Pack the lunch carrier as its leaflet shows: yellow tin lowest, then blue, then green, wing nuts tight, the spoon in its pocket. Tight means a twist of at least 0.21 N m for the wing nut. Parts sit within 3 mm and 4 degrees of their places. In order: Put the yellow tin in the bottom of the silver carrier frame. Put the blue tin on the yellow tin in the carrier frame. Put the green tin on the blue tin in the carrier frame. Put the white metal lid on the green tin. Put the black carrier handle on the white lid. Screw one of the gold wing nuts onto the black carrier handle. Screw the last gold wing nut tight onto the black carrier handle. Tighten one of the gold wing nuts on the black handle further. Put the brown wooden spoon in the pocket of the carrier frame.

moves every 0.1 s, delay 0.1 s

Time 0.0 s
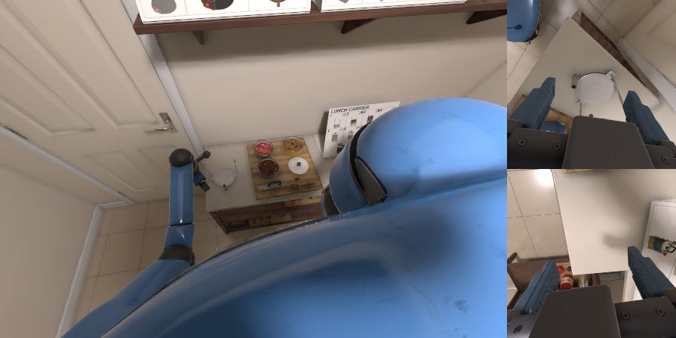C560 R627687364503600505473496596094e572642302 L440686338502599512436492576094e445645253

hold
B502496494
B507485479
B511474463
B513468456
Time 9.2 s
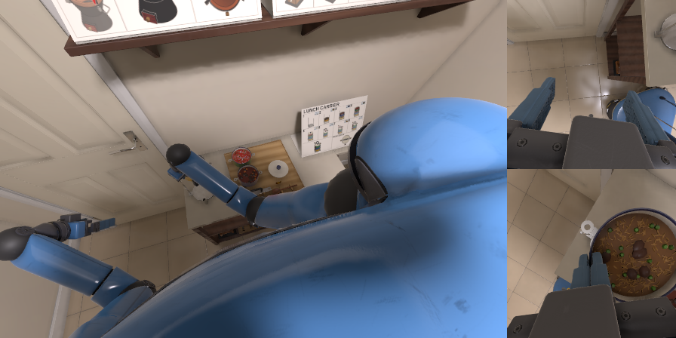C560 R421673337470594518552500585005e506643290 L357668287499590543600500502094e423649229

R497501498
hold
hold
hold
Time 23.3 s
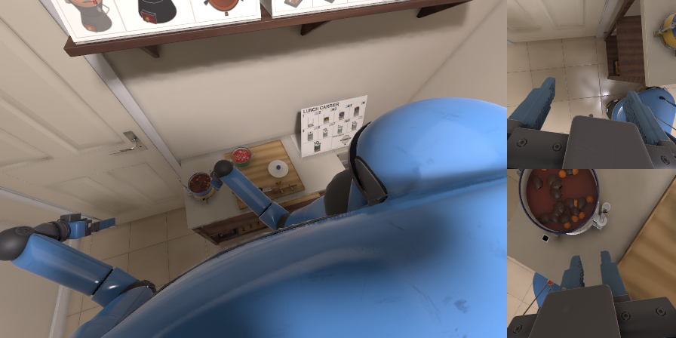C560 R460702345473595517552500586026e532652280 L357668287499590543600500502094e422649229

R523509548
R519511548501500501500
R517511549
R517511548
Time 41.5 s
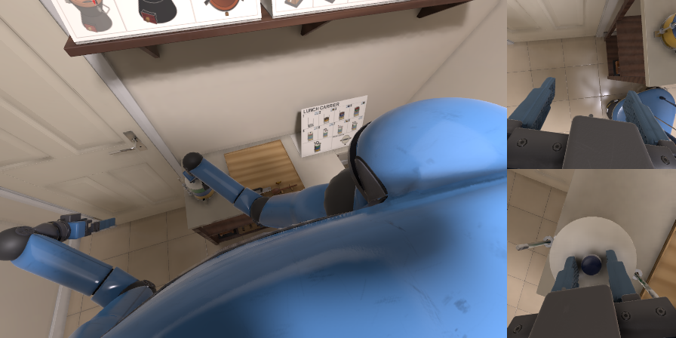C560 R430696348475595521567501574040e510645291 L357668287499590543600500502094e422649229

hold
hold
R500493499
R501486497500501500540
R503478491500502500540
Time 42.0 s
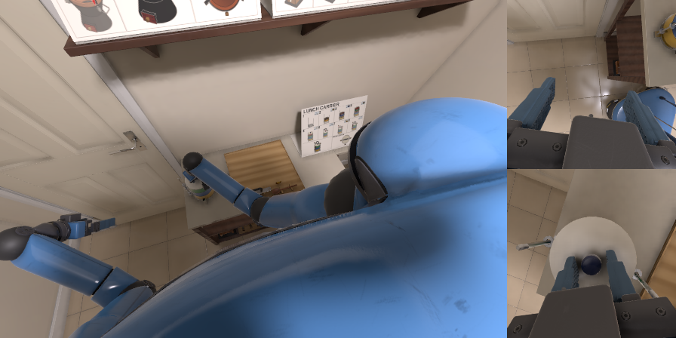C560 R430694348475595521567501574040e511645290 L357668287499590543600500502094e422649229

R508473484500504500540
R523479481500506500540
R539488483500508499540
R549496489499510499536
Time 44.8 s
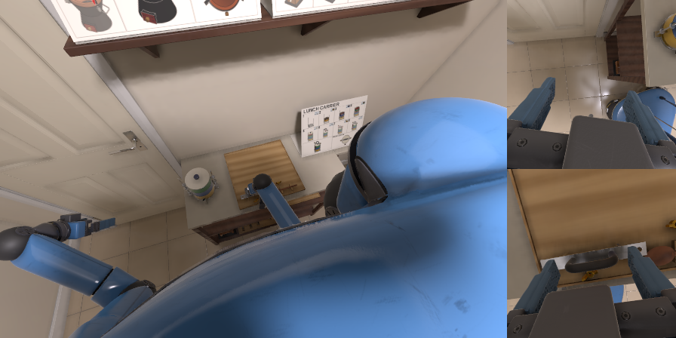C560 R504718341491596528595500530094e550652256 L357668287499590543600500502094e422649229

R500510500
R500509500
R500508500
hold
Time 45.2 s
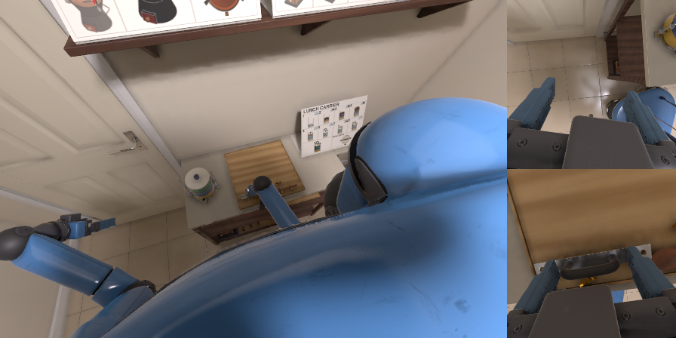C560 R504722341491596528595500530094e549652257 L357668287499590543600500502094e422649229

R500501500
R500500500500499500460
R500500500500499500460
R500500500500500500460
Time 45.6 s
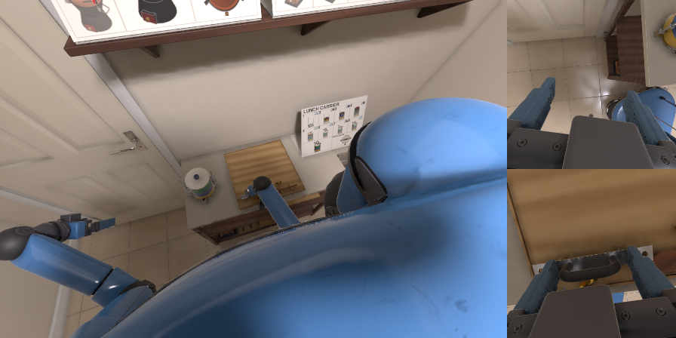C560 R504723341491596528595500531094e549652257 L357668287499590543600500502094e422649229

hold
hold
R500500500500500500460
R500500500500500500490
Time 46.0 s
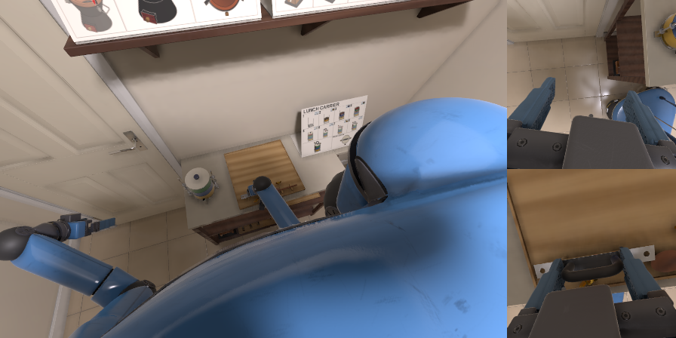C560 R504723341491596528595500531075e549652257 L357668287499590543600500502094e422649229

R500500500500500500490
R500500500500500500490
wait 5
R500494499
R499487499
R494477500
R488468499
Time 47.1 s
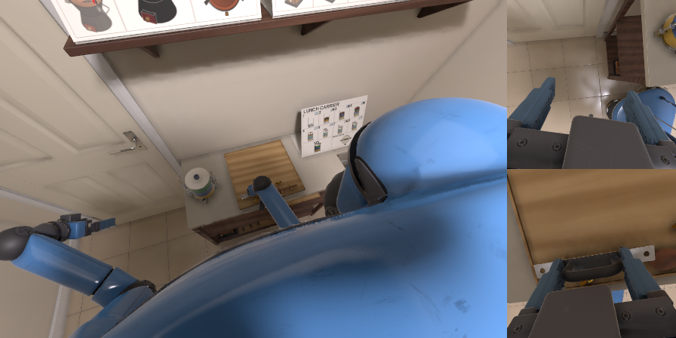C560 R504719341491596528595500531075e550652256 L357668287499590543600500502094e422649229

R478464499
R469463499
R464463498
R463463498
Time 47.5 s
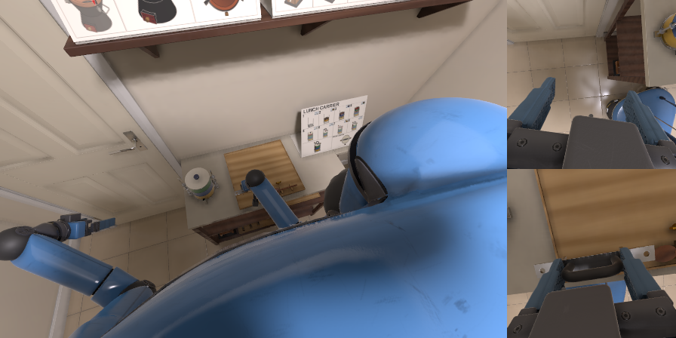C560 R493704340491596528595500531075e548653263 L357668287499590543600500502094e422649229

R463464498
R462465498
R460466499
R458470500
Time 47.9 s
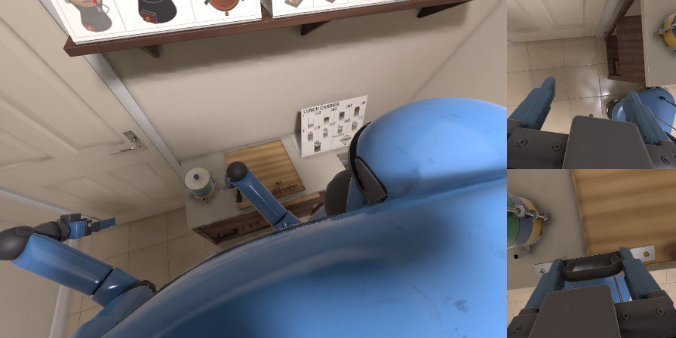C560 R477688339491596528595500531075e538653273 L357668287499590543600500502094e422649229

R455476501
R453481502
R451486503
R450491504
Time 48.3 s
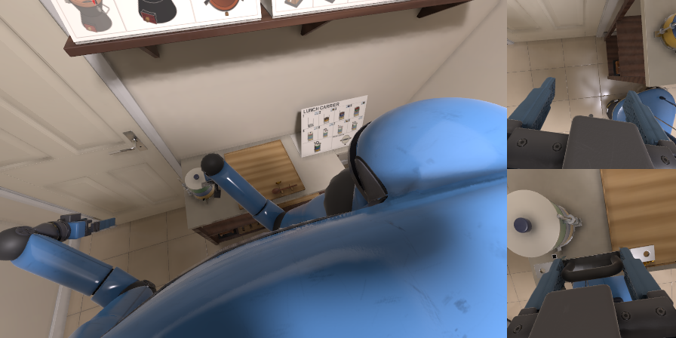C560 R457679340491596528595500531075e522650283 L357668287499590543600500502094e422649229

R450495505
R452498507
R462502513
R474505518
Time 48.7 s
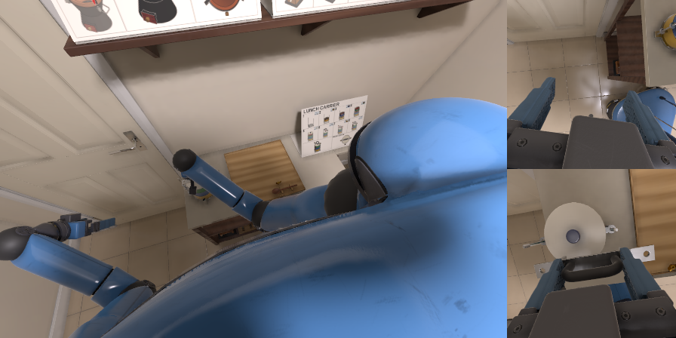C560 R435677342492596528595499531075e506644290 L357668287499590543600500502094e422649229

R487505516
R496503511
R500501505
hold
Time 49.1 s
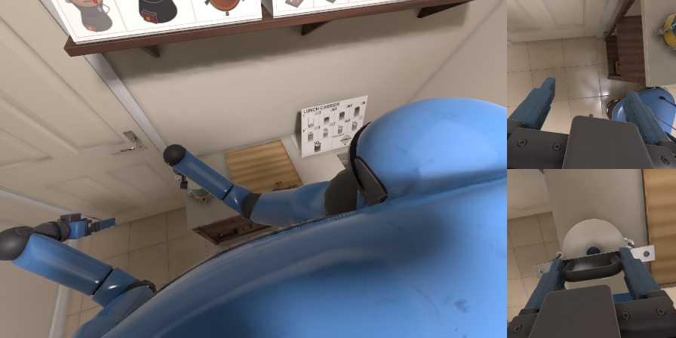C560 R430680348491596528595500531075e503641292 L357668287499590543600500502094e422649229

hold
hold
R500502500499501500500
R499506500
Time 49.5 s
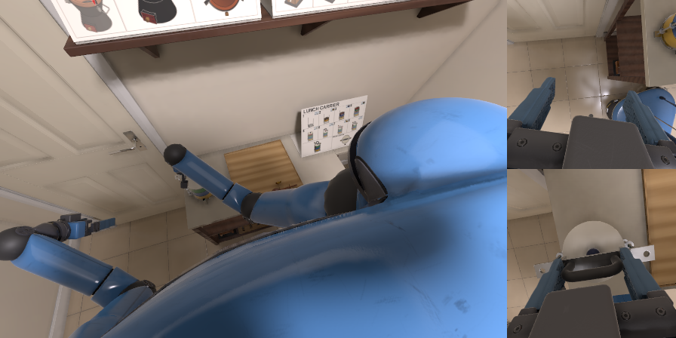C560 R430680348491596528595500531075e502641293 L357668287499590543600500502094e422649229

R499508500499500500500
R500508499
R501508499
R501509499
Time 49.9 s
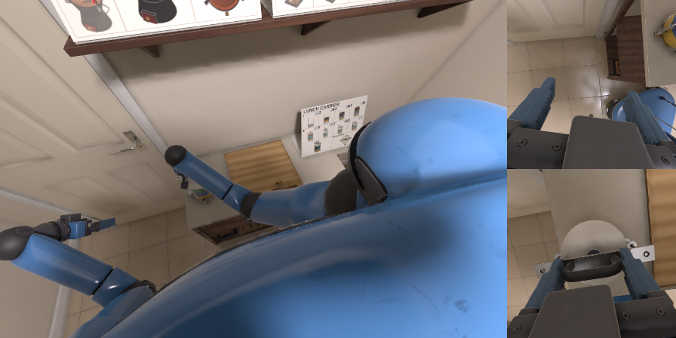C560 R430683348491596527595500530075e503641292 L357668287499590543600500502094e422649229

R500509500
R500508500500500500515
hold
hold
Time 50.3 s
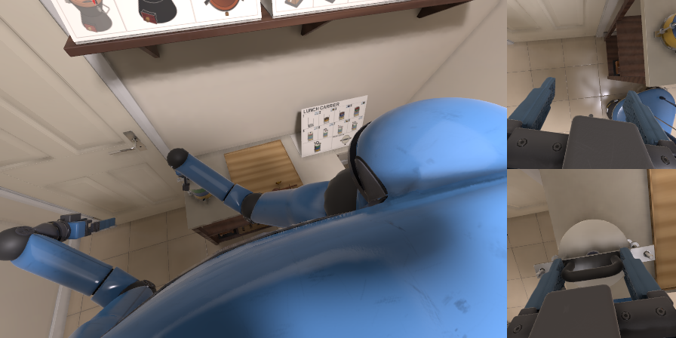C560 R430687348491596527595500530075e503641292 L357668287499590543600500502094e422649229

hold
R500501500
hold
hold
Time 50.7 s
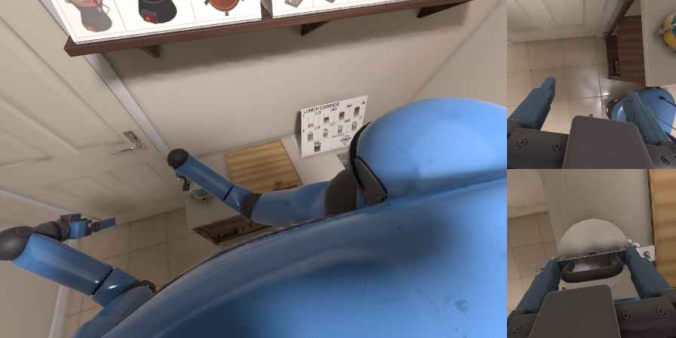C560 R430687348491596527595500530090e503641292 L357668287499590543600500502094e422649229

hold
R500493500 L503500505
R501486499 L506500512
R502476498 L512500522
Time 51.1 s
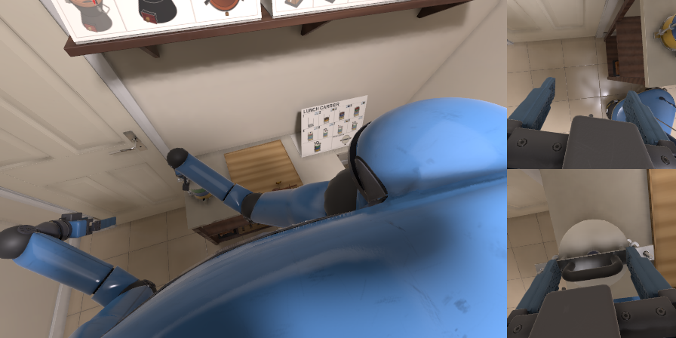C560 R430684348491596527595500530090e503641293 L359668289499590543600500502094e423649230

R505468497500500501460 L516499530
R511462493503498504460 L517499532
R517459489506497508460 L516499530
R521457485507497510500 L512498520
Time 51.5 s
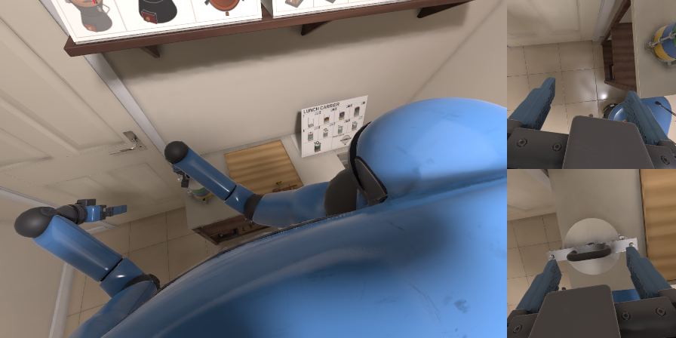C560 R434669345484594531594505533088e507644289 L365668302499591542600500502094e424648234

R522456483507497510460 L507498511
R523456483507496511500 L503499504
R526458485507496510500 L501500501
R534466488507496508500
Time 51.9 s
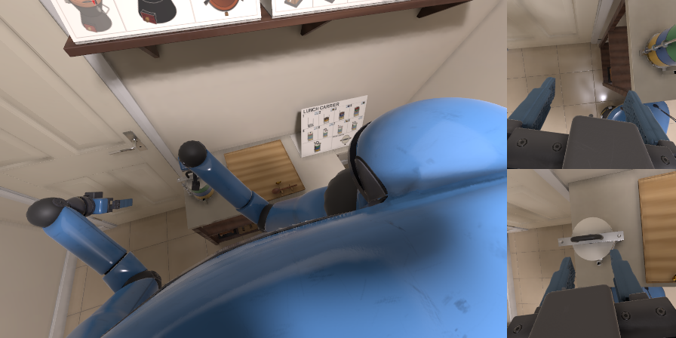C560 R444649338467586539590517539050e517649284 L367668306499590543600500502094e424648235

R542476492506497505500
R549489497506497502500
R551501501506497500500
R547513503503498498500
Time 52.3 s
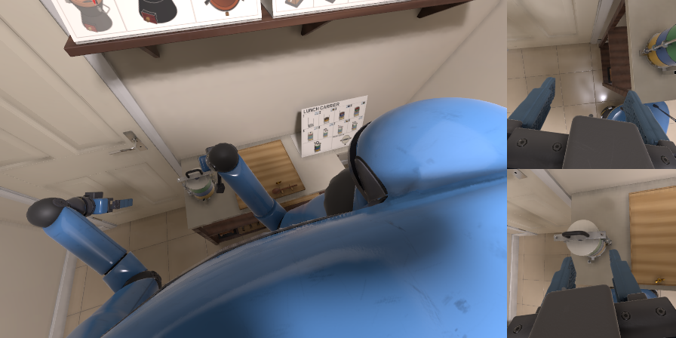C560 R464644337461581545587517545048e533653276 L367668305499590543600500502094e424648235

R540523504500498496500
R533535506496497493500
R528543507492496491500
R526547507491496491500
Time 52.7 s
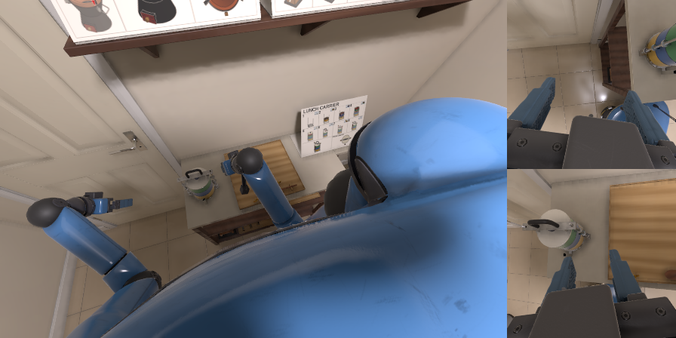C560 R480658339466586538586512549048e543653268 L367668306499590543600500502094e424648235

R526547508492497491500
R526547508492497491500
R526547507492497491500
R526547507492496492500
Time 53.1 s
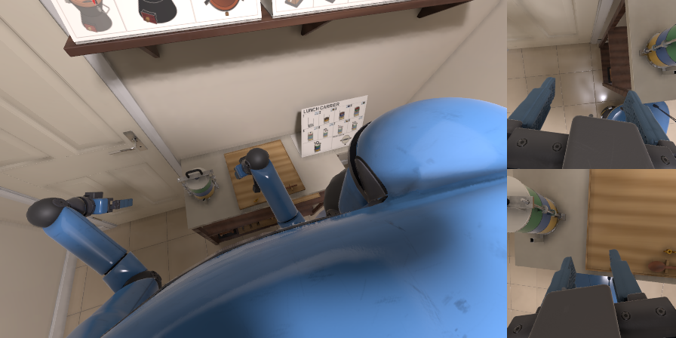C560 R491679343477594525585507552048e544653265 L367668305499590543600500502094e424648235

R526547507493496492500
R526546508493497491500
R526546508492497491500
R525546508492497492500
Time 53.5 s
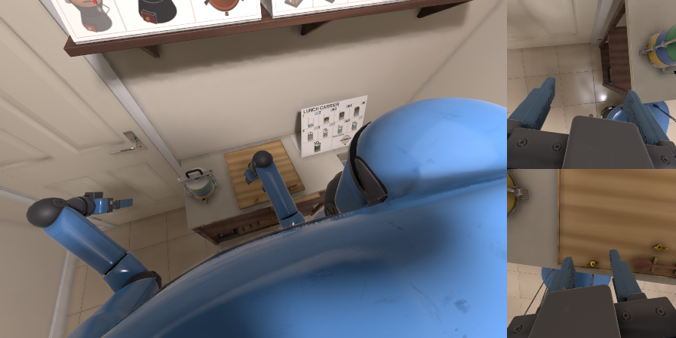C560 R502700346488598512582503557048e543653267 L367668305499590543600500502094e424648235

R525545507493497492500
R522539506494497492500
R518530505495497494500
R512520504496498496500
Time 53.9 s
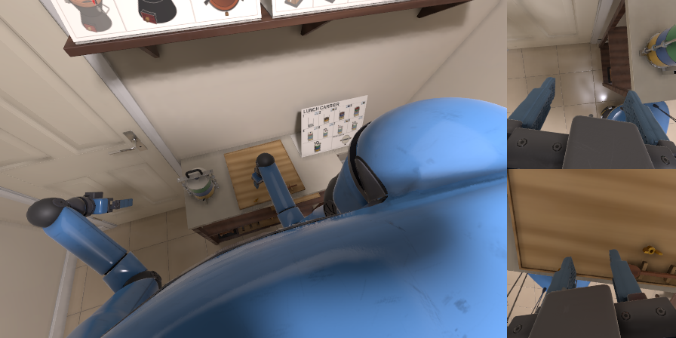C560 R512717349498600502580501560048e540653273 L367668305499590543600500502094e424648235

R507512502
R503505501500500499500
R501500500500500499500
hold
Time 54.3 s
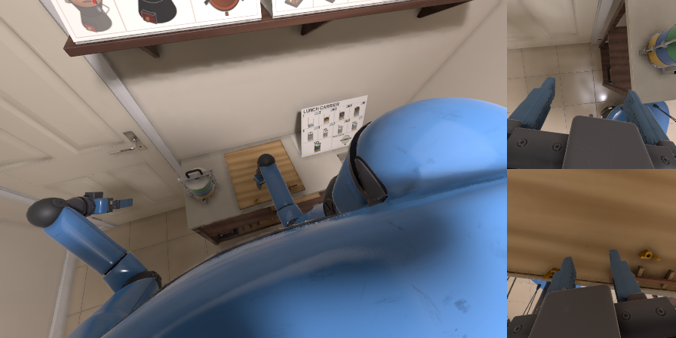C560 R514720349500600500579500561048e540653274 L367668305499590543600500502094e424648235

hold
hold
B496506500
B490515500
B484524500
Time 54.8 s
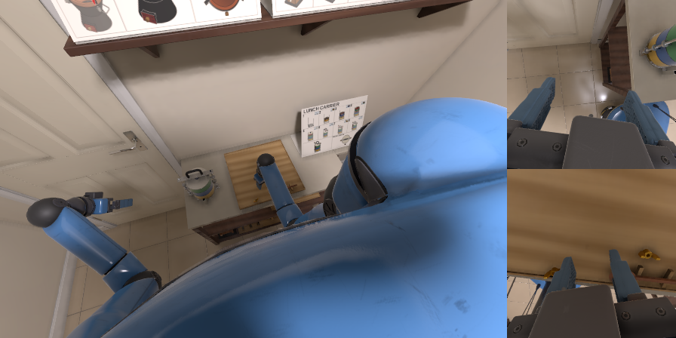C560 R513721349500600499579500561048e539653272 L367668305499591542600500502094e423648232

R498497495 B481529500
B480531500
B483527500
B488519500
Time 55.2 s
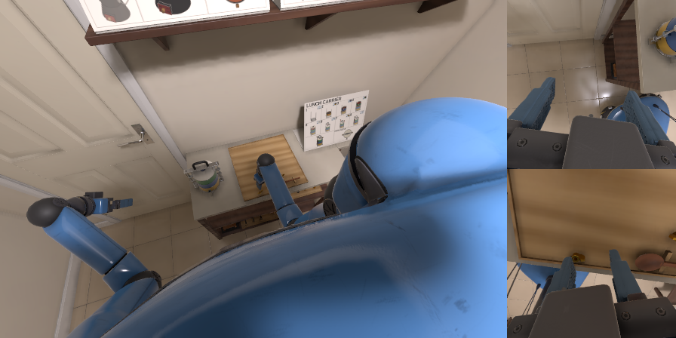C560 R514720350500600500579500561048e540653274 L367668306499590543600499502094e424648235

B494509500
hold
hold
hold
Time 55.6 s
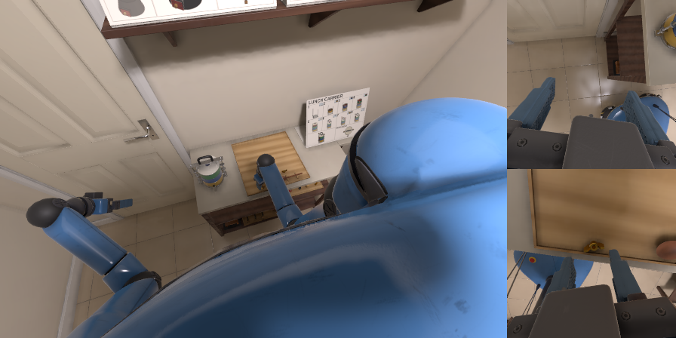C560 R514720349500600500579500561048e540653274 L367668305499590543600500502094e424648235

hold
L498500497501500500500
L498500498
hold
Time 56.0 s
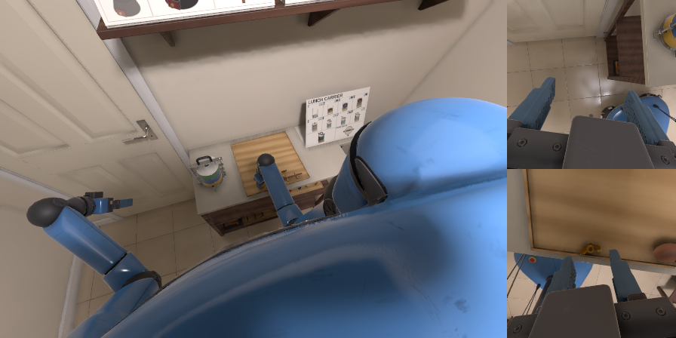C560 R514720350500600500579500561048e540653275 L367668306499590543600500502094e425648235

hold
hold
R501505501
R500509500
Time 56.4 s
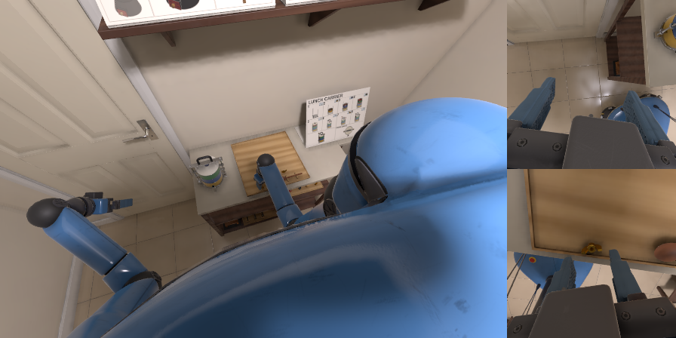C560 R514721349500600500579500561048e540653274 L367668305499590543600500502094e424648234

R500512500
R500513500500499500500
R500513501
R501511500
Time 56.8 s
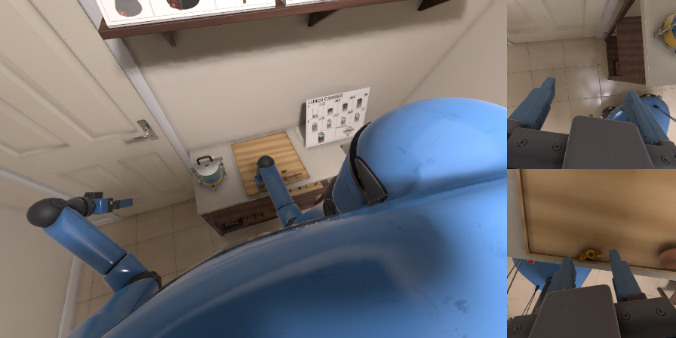C560 R514726350500600500579500562048e540653276 L367668306499590543600500502094e424648235

R501508500
R500506500
hold
hold
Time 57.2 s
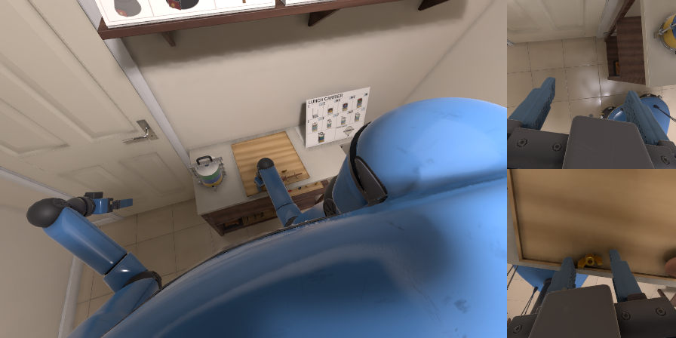C560 R514730350500600500579500562048e539653276 L367668306499590543600500502094e424648235

R500500500500500500460
R500501500500500500460
R500500500500500500460
hold
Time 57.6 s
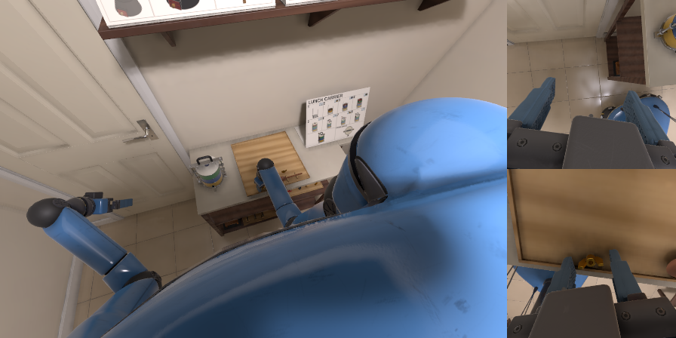C560 R514730350500600500579500562048e539653276 L367668306499590543600500502094e424648235

hold
R500500500500500500466
hold
hold
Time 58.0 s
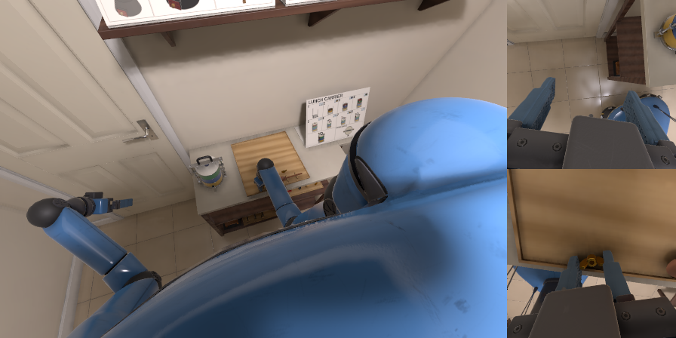C560 R514730350500600500579500562032e539653276 L367668306499590543600500502094e424648235

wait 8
R500495500
R499488500
R496478501501500501500
R491469503502499501500
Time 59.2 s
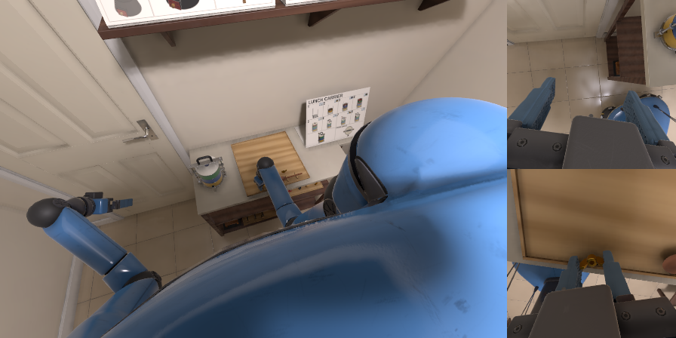C560 R513725350500600500579500562032e540653275 L367668306499590543600500502094e424648235

R483465506504496502500
R476463509506494503500
R473461511507493504500
R471460512508493504500
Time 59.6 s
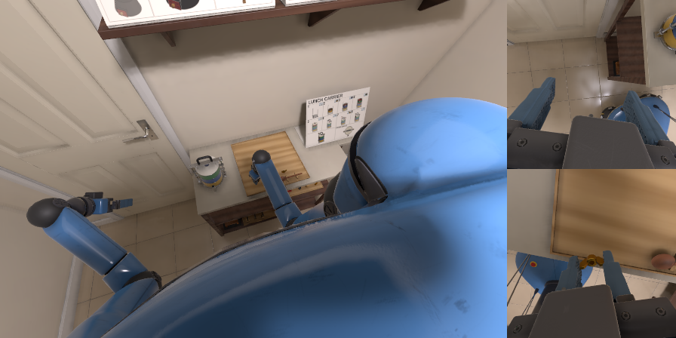C560 R504708354495599509574498568032e539653276 L367668306499590543600500502094e424648235

R470459512508493504500
R470459513508493504500
R468461513507492503500
R465466514506492502500
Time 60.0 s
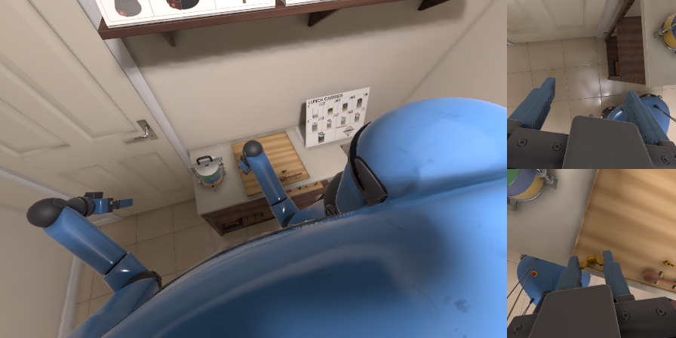C560 R490691359489597520566493575032e535653280 L367668306499590543600500502094e424648235

R460476516500493500500
R457487517494493497500
R456491518491493494500
R457492518490494493500
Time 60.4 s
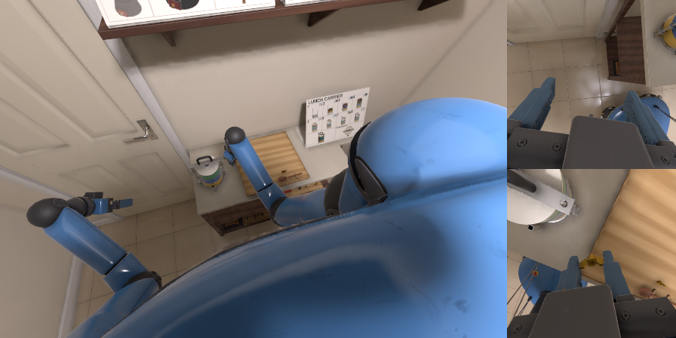C560 R472683366491599513557495582032e522647297 L367668306499590543600500502094e424648235

R463490515491495494500
R471489511493495495500
R482491506495497496500
R491494503497499498500
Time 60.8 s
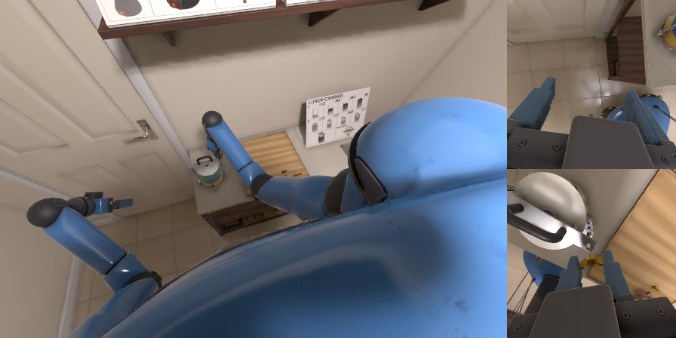C560 R459679371499600501551499586032e509637310 L367668306499590543600500502094e425648235

R497497501
R499498501
hold
R500500500
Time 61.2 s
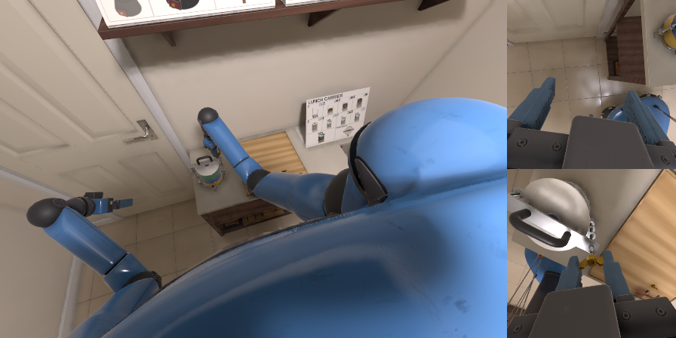C560 R458679372500600500551500586032e507636311 L367668306499590543600500502094e424648235

hold
R500504500
R500508500
R500510500
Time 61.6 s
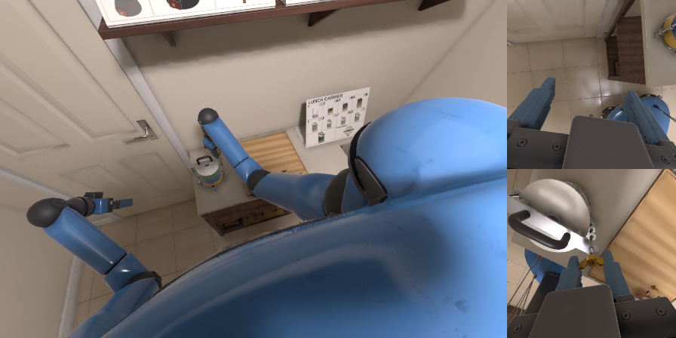C560 R458680372500600500551500586032e508636311 L367668306499590543600500502094e424648235

R500510500
R500509499
R500508499
R500507500
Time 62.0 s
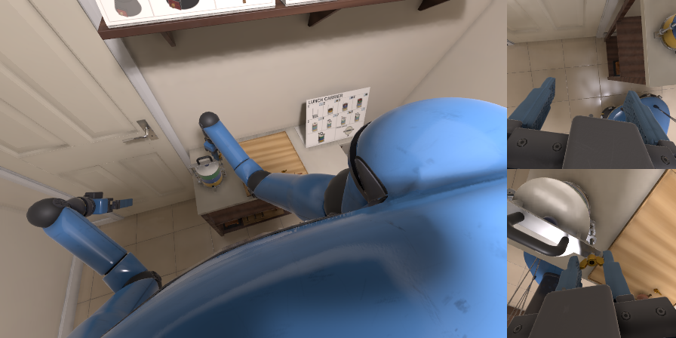C560 R457685372500600500551500586032e508636311 L367668306499590543600500502094e424648235

R500506500
hold
hold
hold
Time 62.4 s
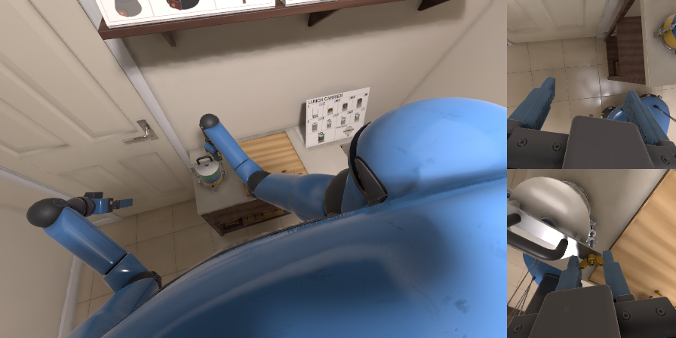C560 R457686372500600500551500586032e508636311 L367668306499590543600500502094e424648235

R500502500500521500500
R500502501500543500500
R500502501500552500500
R500502500500553500500
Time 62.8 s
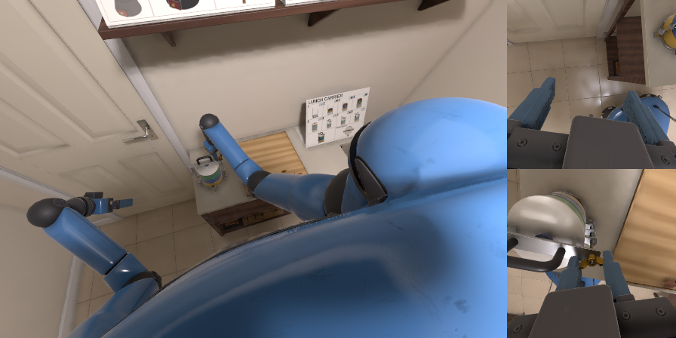C560 R457686372500600500587500550032e508636311 L367668306499590543600500502094e424648235

R500502500500553500500
R500502500500553500500
R500502500500553500500
R500502500500553500500
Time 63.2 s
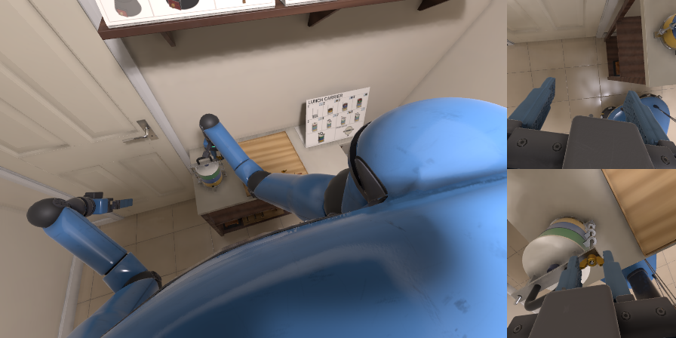C560 R457686372500600500596500473032e508636311 L367668306499590543600500502094e424648235

R500502500500553500500
R500502500500553501500
R500502500500553501500
R500502500499553500500
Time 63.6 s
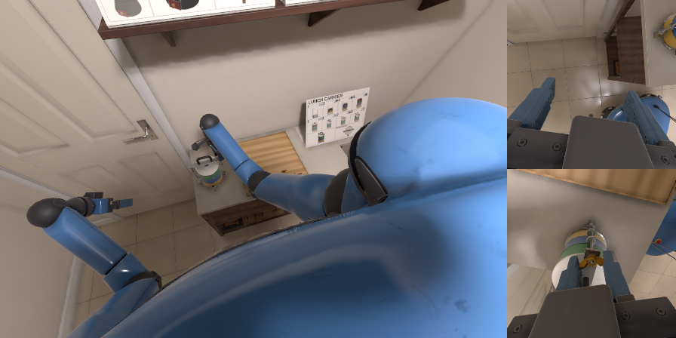C560 R458686372500600500549500413032e508636311 L367668306499590543600500502094e424648235

R500502500500553500500
R500502500500553500500
R500502500500553500500
R500502500500549500514
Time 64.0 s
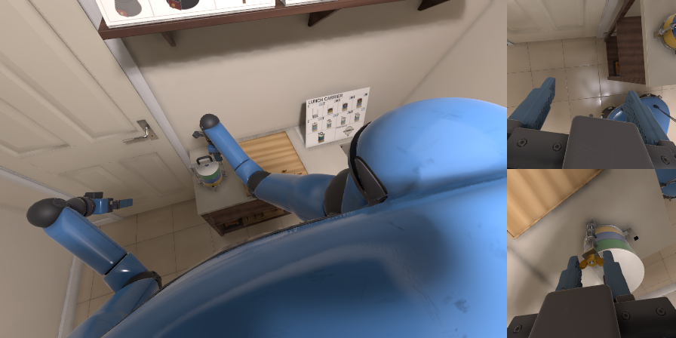C560 R458686372500600500472500404032e508636311 L367668306499590543600500502094e424648235

R500502500500531500508
hold
R500502500500502500500
hold
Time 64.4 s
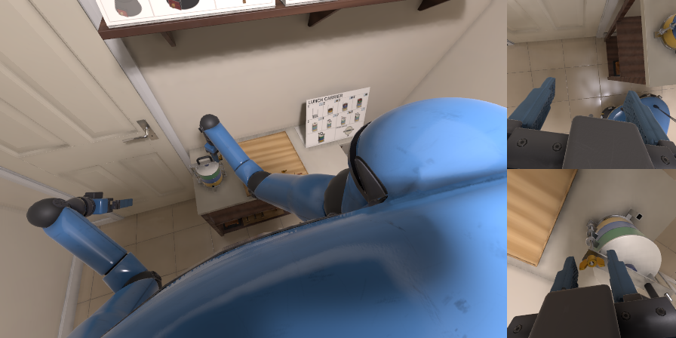C560 R458687372500600500447500415040e508636310 L367668306499590543600500502094e424648235

R500499500
R500499500500497500500
R500499500500479500500
R500499500500459500500
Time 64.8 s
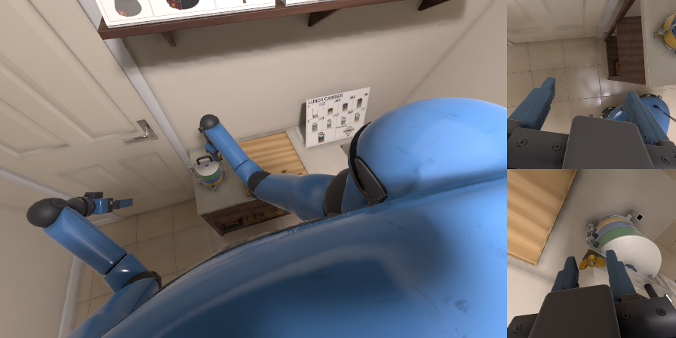C560 R458687372500600500459500409040e508636310 L367668306499590543600500502094e424648235

R500500500500450500500
R500500501500448501500
R500500500500448500500
R500499500500449500500
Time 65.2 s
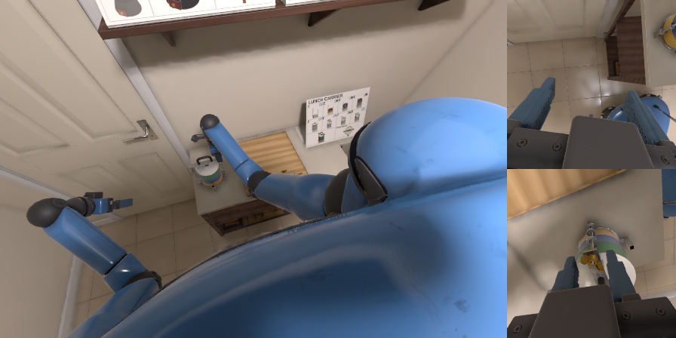C560 R458687372500600500534500406040e508636310 L367668306499590543600500502094e424648235

R500499500500449500500
R500500500500449500500
R500500500500448500500
R500500500500448500500
